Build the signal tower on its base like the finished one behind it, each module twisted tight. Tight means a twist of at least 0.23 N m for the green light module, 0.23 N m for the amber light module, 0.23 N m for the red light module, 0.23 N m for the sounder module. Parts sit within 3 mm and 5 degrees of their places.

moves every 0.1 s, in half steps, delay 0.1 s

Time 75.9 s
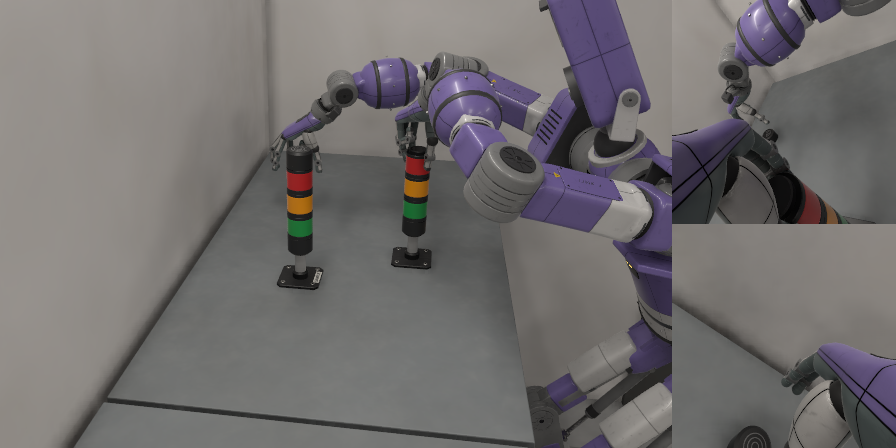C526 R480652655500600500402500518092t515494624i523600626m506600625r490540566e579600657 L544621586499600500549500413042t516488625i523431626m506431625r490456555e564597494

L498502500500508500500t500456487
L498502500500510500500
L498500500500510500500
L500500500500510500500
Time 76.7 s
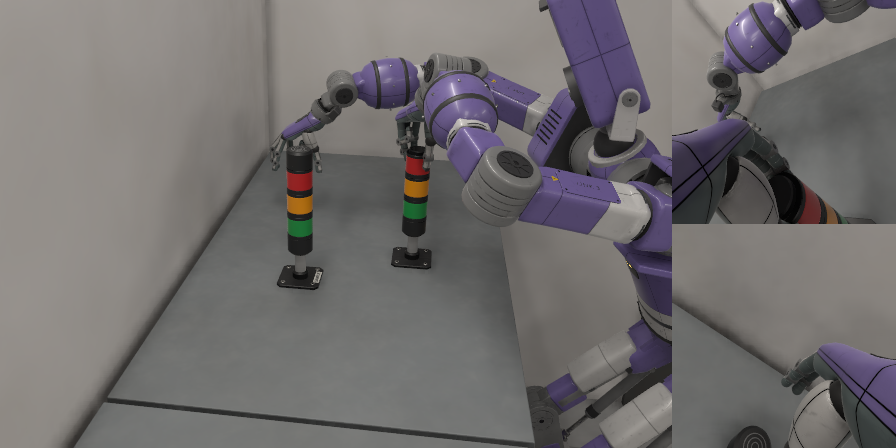C526 R480652655500600500402500518092t515494624i523600626m506600625r490540566e579600657 L544621586499600499540500408042t517488625i523431626m506431625r490456555e564598494

Lt498456487
L500500500500504500500
L498500500500504500500
L498500498500506500500
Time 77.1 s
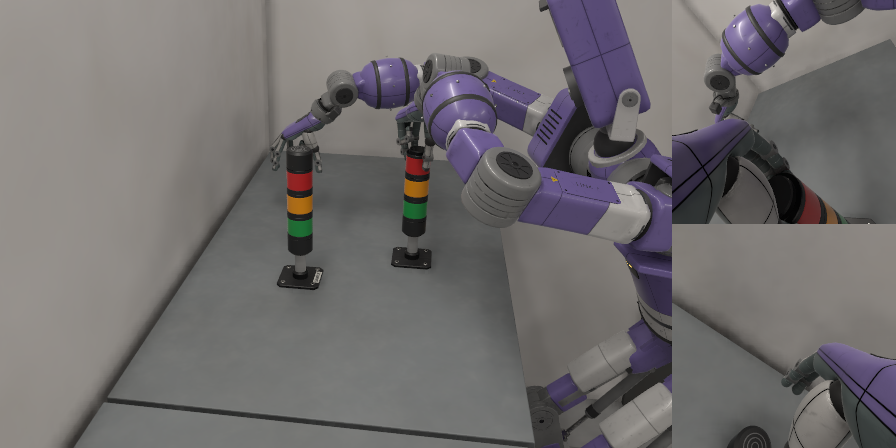C526 R480652655500600500402500518092t515494624i523600626m506600625r490540566e579600657 L544621586499600499537500407042t516488625i523431626m506431625r490456555e564599495

hold
L498500498500504500500
L498500500500504500500
L498500500500504500500
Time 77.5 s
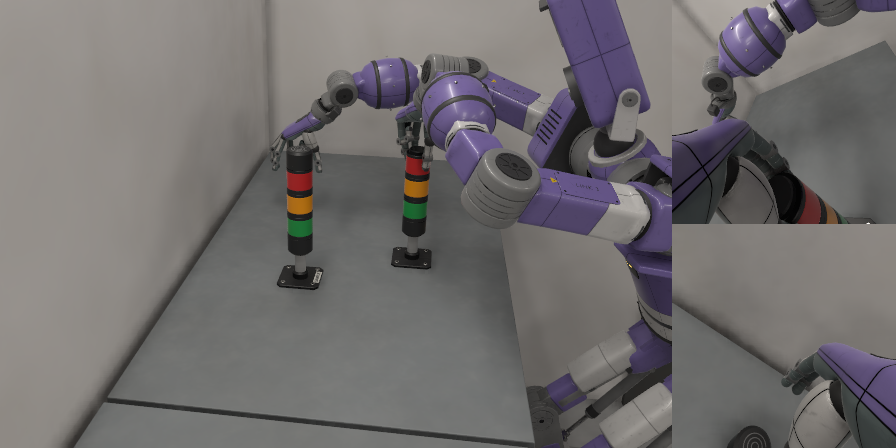C526 R480652655500600500402500518092t515494624i523600626m506600625r490540566e579600657 L544621586499600499535500406042t516488625i523431626m506431625r490456555e564599495

L500500498500504500500
L500500498500504500500
L498500500500504500500
L498500500500504500500
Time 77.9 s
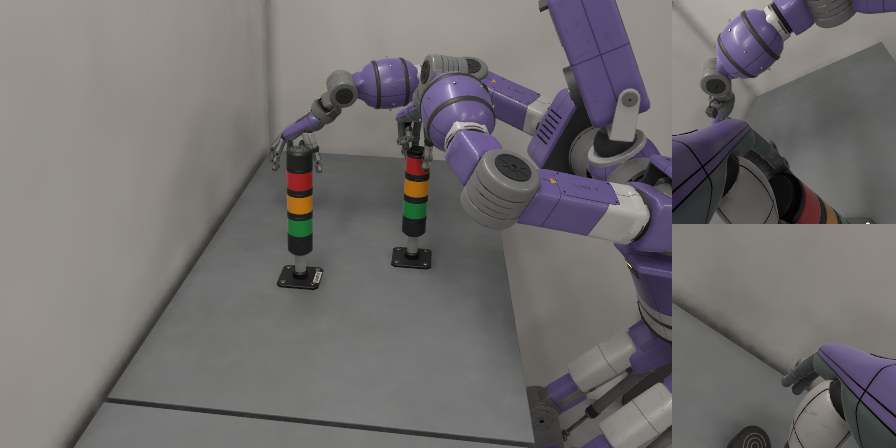C526 R480652655500600500402500518092t515494624i523600626m506600625r490540566e579600657 L544621586499600500533500406042t516488625i523431626m506431625r490456555e564600495

hold
L500500500500504500500
hold
L498500498500504500500
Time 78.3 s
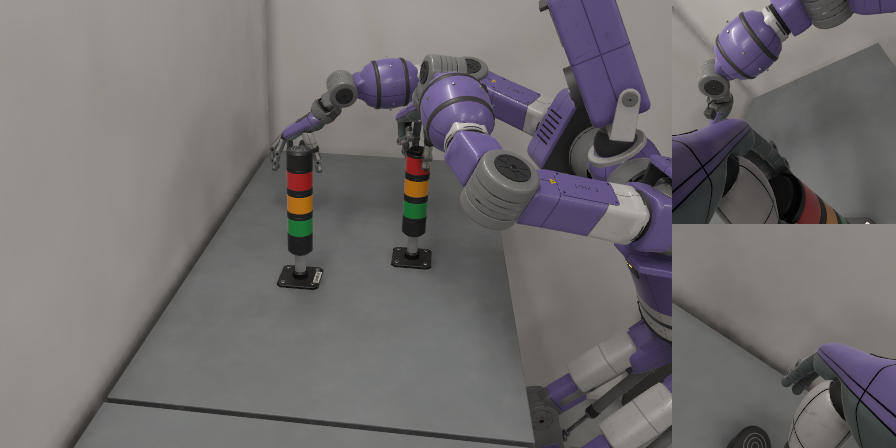C526 R480652655500600500402500518092t515494624i523600626m506600625r490540566e579600657 L544621586499600500532500405042t516488625i523431626m506431625r490456555e563600495

L498500498500506500500
L498500500500506500500
L500500500500506500500
L500500498500506500500t497456486
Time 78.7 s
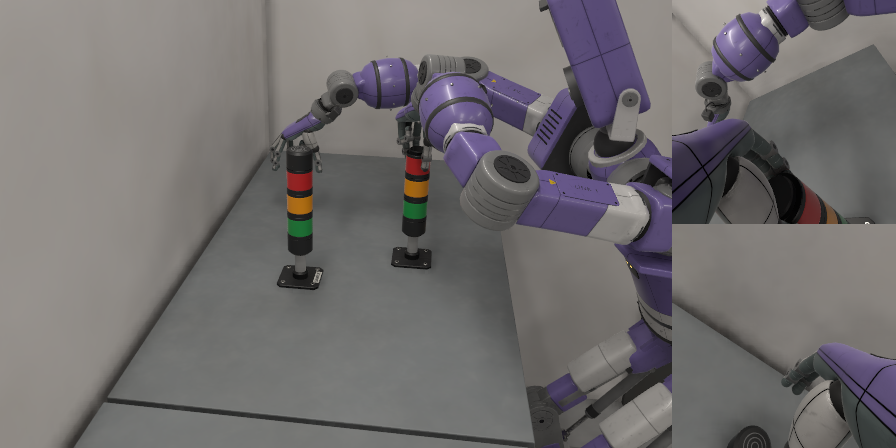C526 R480652655500600500402500518092t515494624i523600626m506600625r490540566e579600657 L544621586499600500529500404042t516488625i523431626m506431625r490456555e563600495

L498500498500506500500
L498500500500506500500
L498500500500506500500
L498500500500508500500
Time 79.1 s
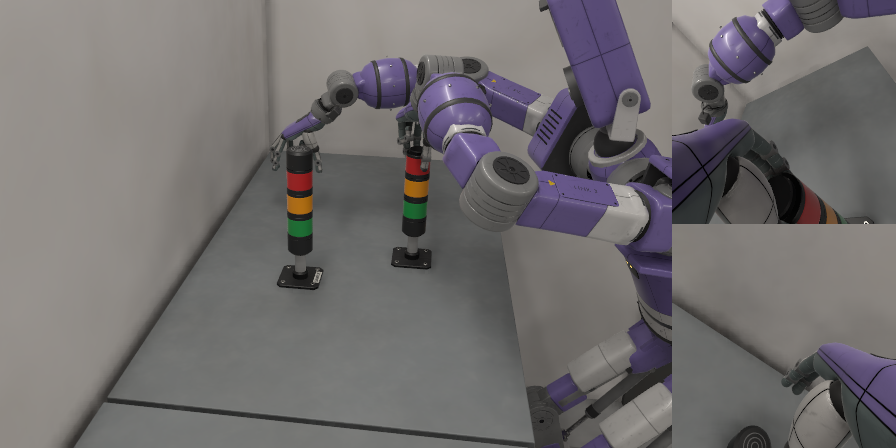C526 R480652655500600500402500518092t515494624i523600626m506600625r490540566e579600657 L544621586499600500526500403042t516488625i523431626m506431625r490456555e563601495

hold
L498500500500506500500
L498500500500508500500
L500500500500498500500
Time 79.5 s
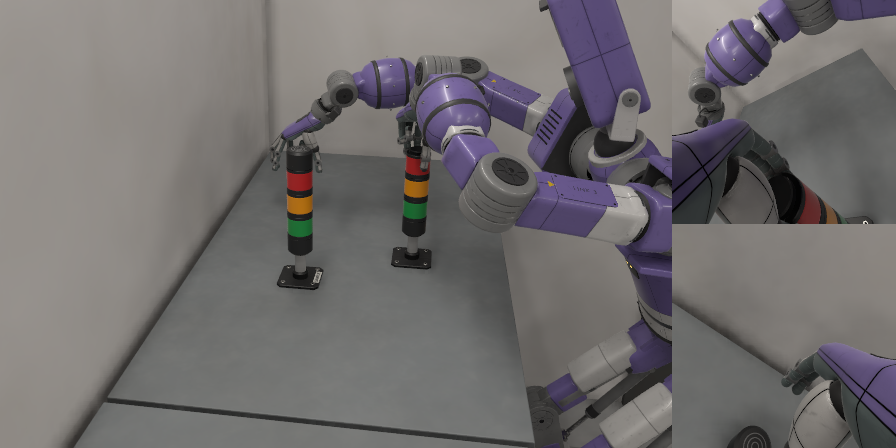C526 R480652655500600500402500518092t515494624i523600626m506600625r490540566e579600657 L544621586499600500523500403042t517488625i523431626m506431625r490456555e563602496

hold
hold
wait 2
L498500500500504500500
L498500500500506500500
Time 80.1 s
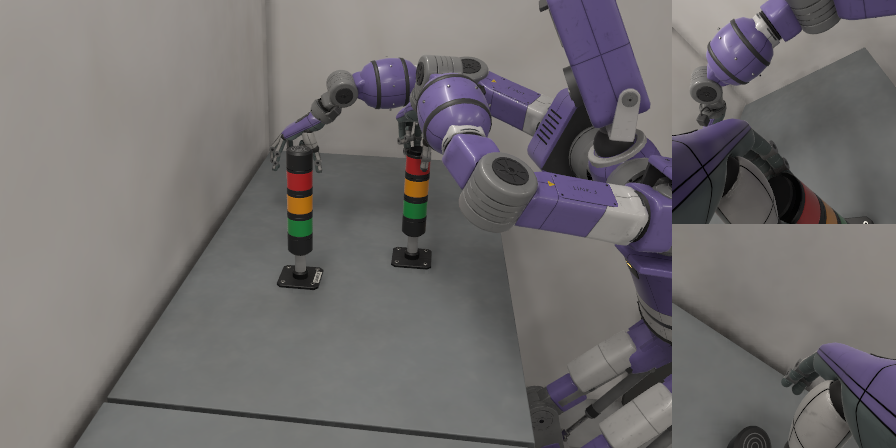C526 R480652655500600500402500518092t515494624i523600626m506600625r490540566e579600657 L544621586499600500525500403042t516488625i523431626m506431625r490456555e563601495

L500500500500508500500
L500500500500508500500
hold
L500500500500506500500
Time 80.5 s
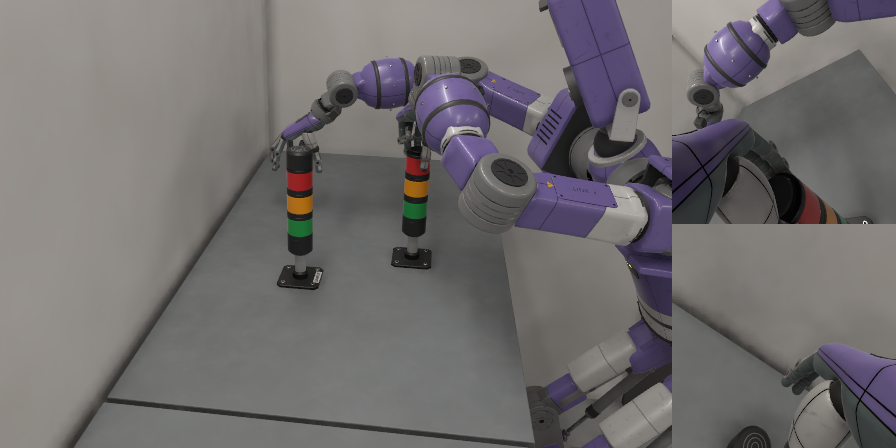C526 R480652655500600500402500518092t515494624i523600626m506600625r490540566e579600657 L544621586499600500522500402042t517488625i523431626m506431625r490456555e563602496

L500500500500508500500
Lt495456486m500519491
L500500500500500500500
hold
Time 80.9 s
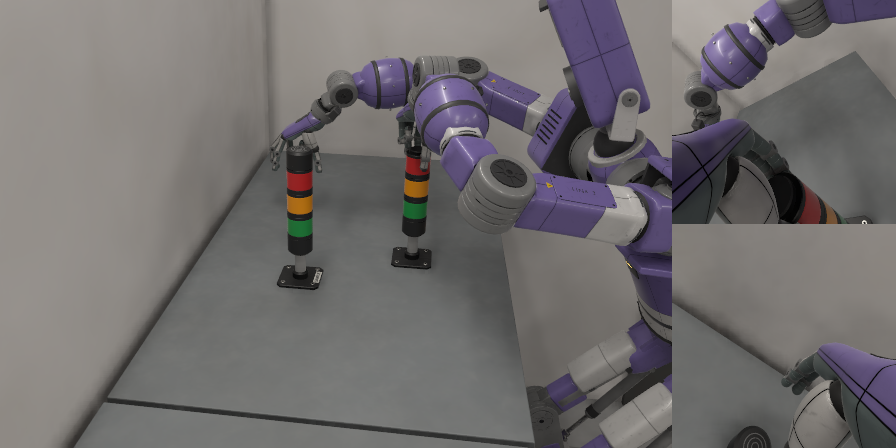C526 R480652655500600500402500518092t515494624i523600626m506600625r490540566e579600657 L544621586499600500520500402042t517488625i523431626m506431625r490456555e563602496

hold
L500500500500504500500
hold
Lt499461490i499519494m499517492
Lt496481497i500509498m500508497
Lt499500500i499500500m500500501
L500500500500502500500t499501500i499499500m500499500
Lt499501500i499498500m500498500
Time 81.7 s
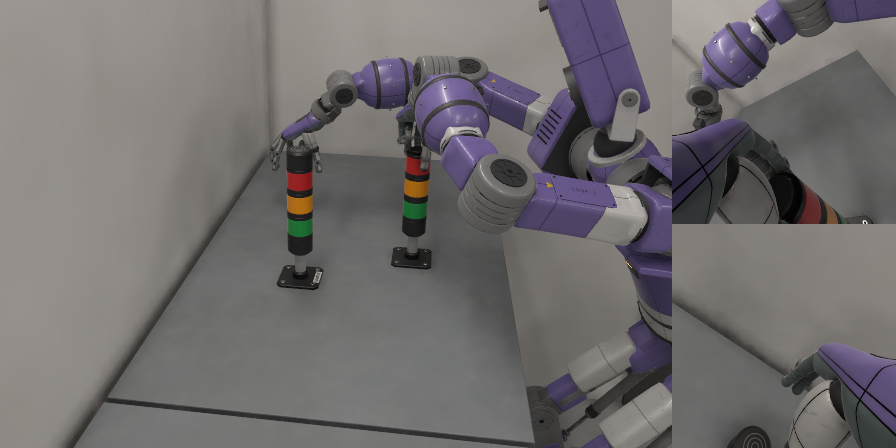C526 R480652655500600500402500518092t515494624i523600626m506600625r490540566e579600657 L544621586499600500521500402044t518489625i524430626m506430625r490456555e563602496

Lt499501500i500498500
Lt499503500i500497500m500497500
Lt499505499i500489499m500490500r500502504
Lt499507499i500485499m500485500r500501505
Lt499510500i501482500m500482500r500501505
